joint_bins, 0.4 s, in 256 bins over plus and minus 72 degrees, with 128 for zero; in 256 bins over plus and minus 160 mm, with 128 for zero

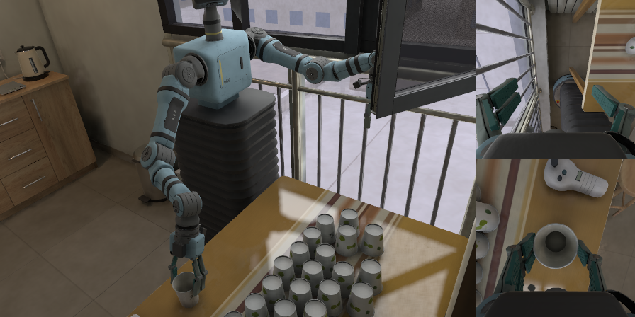R joints 17 49 65 29 -79 60, 362 -605 71, 8 -33 -94, -97 -23 0, 69. L joints 69 0 46 0 -115 0, 552 212 247, 0 0 -100, 0 -100 0, 120. Torso joints 367. Camera 979 -1016 902, -57 63 -53, 78 62 -10

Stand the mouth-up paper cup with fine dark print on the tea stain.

128 129 130 129 127 128 138 128 128 128 128 128 128 255 128
